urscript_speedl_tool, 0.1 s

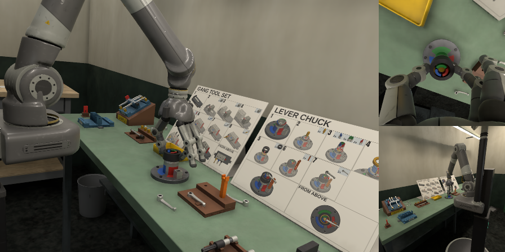R -19 305 886, 1 100 0, 86 -1 -51, 52, tips 0 -39 175, 30 95 176, 0 37 178, -30 95 177. Base. Camera 390, 3 24 97, 99 -12 0

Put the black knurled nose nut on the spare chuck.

speedl(in_tool([0.000, -0.008, 0.001, 0.00, 0.06, 1.94]), a=5)
rq_move(193)
set_thumb([0.000, 0.000, 0.000])
set_index([0.000, 0.000, 0.000])
set_middle([0.000, 0.000, 0.000])
set_ring([0.000, 0.000, 0.000])
set_base([0.000, 0.000, 0.00])
